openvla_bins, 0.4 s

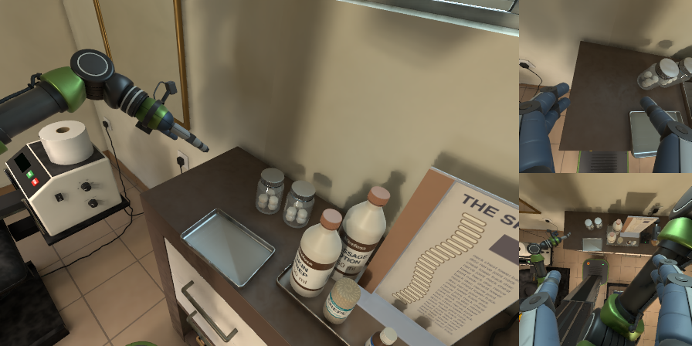R 34 -279 11, 9 56 82, 83 41 -38, 126, tips 0 -75 146, 12 74 147, -12 74 147. L -180 -85 679, 43 36 83, 73 39 -55, 101, tips 0 59 146, 12 -59 147, -12 -59 147. Camera 1481, 10 -77 -63

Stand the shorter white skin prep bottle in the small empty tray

128 128 128 128 128 128 255 128 128 128 128 128 128 128 128 128 181 155 78 128 159 163 210 128 128 128 128 128 128 128 128 128
